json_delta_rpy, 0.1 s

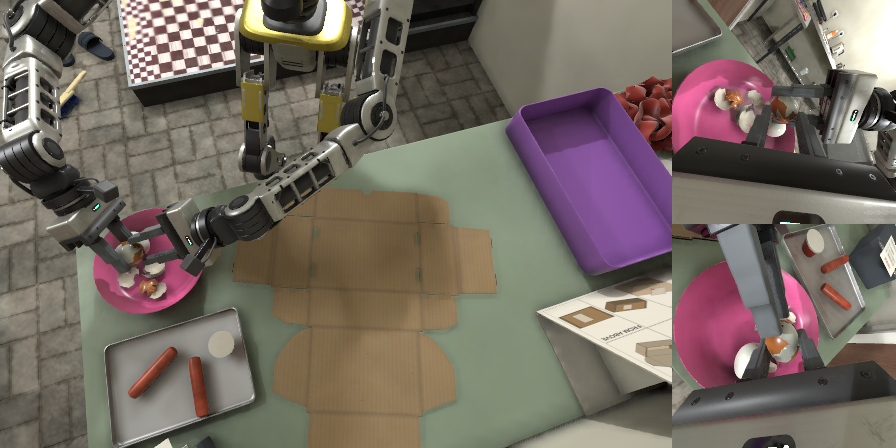R 630 -164 869, 45 45 -77, 84 8 53, 36. L 614 -131 888, 30 -89 -34, -60 -46 66, 35. Base. Camera 743 202 1498, -35 -1 -94, -15 99 4

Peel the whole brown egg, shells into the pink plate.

{"right": {"grip": 0.29}}
